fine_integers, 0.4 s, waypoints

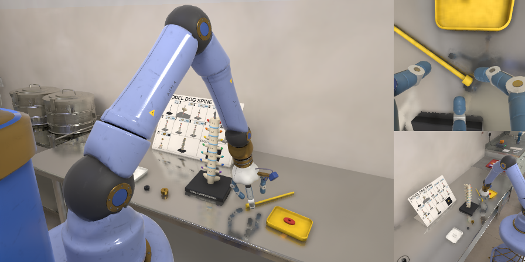R 422 -319 40, 16 -27 -95, -50 81 -31, 58, tips 0 -50 147, 27 15 147, -26 15 147. Base. Camera -270 -190 525, 93 8 -35, 10 -99 4
42204,-31887,3998,-8253,29092,-4640,5817,0,-5019,14713,2726,1540,14721,-2571,1498,14687,0,0,0

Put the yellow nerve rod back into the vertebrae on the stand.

42201,-31890,3998,-8253,29094,-4640,6037,0,-6265,14726,2326,1340,14722,-2271,1298,14687,0,1,0
